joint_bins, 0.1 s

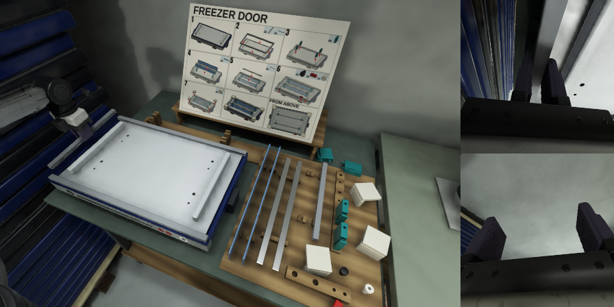R joints 13 109 3 132 115 -90 40, 309 -400 304, 0 0 -100, 0 -100 0, 94. L joints 81 102 -92 74 95 -78 -6, 270 789 115, 4 1 -100, 38 -93 0, 15. Torso joints 305. Base. Head 44 48. Camera 217 54 625, 48 46 -74, 69 -72 0

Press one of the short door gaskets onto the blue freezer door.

128 128 128 128 128 128 128 255 128 128 128 128 128 128 128 1 128 128 128 128 128 128
